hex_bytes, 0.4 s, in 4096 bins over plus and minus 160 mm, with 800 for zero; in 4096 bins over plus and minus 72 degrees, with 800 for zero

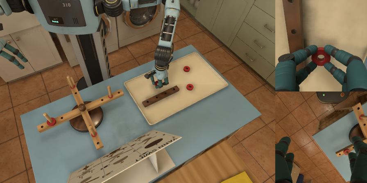R -527 582 526, 0 100 0, 100 0 -6, 112, tips 19 -66 131, 19 66 131, -19 66 131, -19 -66 131. L 115 836 607, 0 100 0, -53 0 85, 11, tips 19 13 130, 19 -14 131, -19 -16 130, -19 14 130. Base. Camera 1689, 0 83 55, 100 -1 0

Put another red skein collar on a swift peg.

80080080080080080000080080080080080080080080080080080080081B7F27BE7FE8007E4FFF80081080580080F7F28008117FC800800800800800800
